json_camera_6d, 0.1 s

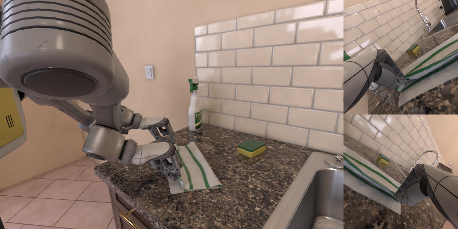R 13 176 578, 51 80 31, 85 -53 -2, 0, tips 17 42 134, 18 54 135, 7 49 68, -11 46 60. L -5 112 797, 52 80 30, -84 54 3, 0, tips 18 -47 133, 18 -58 136, 7 -49 68, -11 -47 60. Camera 1284, -7 -96 -28
{"right": {"position": [0.013, 0.176, 0.578], "rotation": [-0.146, -0.273, 0.951, 0.847, -0.531, -0.022], "gripper": 0.000, "thumb": [0.017, 0.042, 0.134], "index": [0.018, 0.054, 0.135], "middle": [0.007, 0.049, 0.068], "ring": [-0.011, 0.046, 0.060]}, "left": {"position": [-0.005, 0.112, 0.797], "rotation": [0.138, 0.271, -0.953, -0.840, 0.541, 0.032], "gripper": 0.000, "thumb": [0.018, -0.047, 0.133], "index": [0.018, -0.058, 0.136], "middle": [0.007, -0.049, 0.068], "ring": [-0.011, -0.047, 0.060]}}

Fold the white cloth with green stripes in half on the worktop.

{"right": {"position": [0.007, 0.184, 0.578], "rotation": [-0.146, -0.266, 0.953, 0.833, -0.553, -0.027], "gripper": 0.000, "thumb": [0.020, 0.071, 0.122], "index": [0.023, 0.028, 0.121], "middle": [0.007, 0.049, 0.068], "ring": [-0.011, 0.046, 0.061]}, "left": {"position": [-0.010, 0.119, 0.799], "rotation": [0.139, 0.272, -0.952, -0.827, 0.561, 0.040], "gripper": 0.000, "thumb": [0.021, -0.071, 0.121], "index": [0.023, -0.031, 0.122], "middle": [0.007, -0.049, 0.068], "ring": [-0.011, -0.046, 0.060]}}
